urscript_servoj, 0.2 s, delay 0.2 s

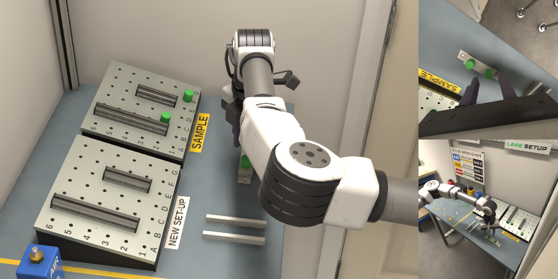R joints -8 102 94 96 79 84 54, 647 -343 61, 0 0 -100, -63 77 0, 42. Torso joints 611. Camera 690 610 882, 2 -76 -64, -100 -4 1
servoj([-0.1389, 1.7771, 1.6486, 1.6753, 1.3704, 1.4742, 0.9387])
rq_move(158)
set_torso([0.611])

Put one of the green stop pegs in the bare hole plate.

servoj([-0.1391, 1.7711, 1.6565, 1.6759, 1.3779, 1.4677, 0.9385])
